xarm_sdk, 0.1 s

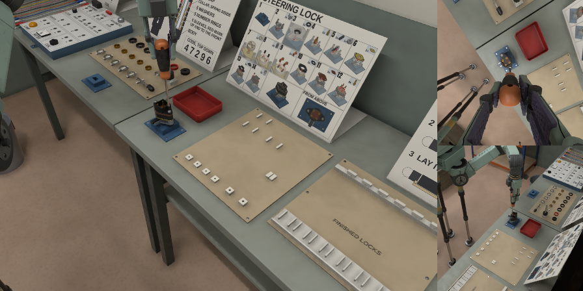R 663 -48 253, 0 0 -100, 80 -59 0, 31. Base. Camera 154 -678 682, 55 49 -68, 66 -75 0
arm.set_servo_cartesian([662.5, -48.1, 252.8, 179.9, -0.1, 53.6])
arm.set_gripper_position(221)
base.move(0.0, 0.0, 0.0)

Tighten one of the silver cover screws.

arm.set_servo_cartesian([662.8, -48.7, 247.9, 179.9, -0.1, 46.6])
arm.set_gripper_position(156)
base.move(-0.1, 0.0, 0.0)
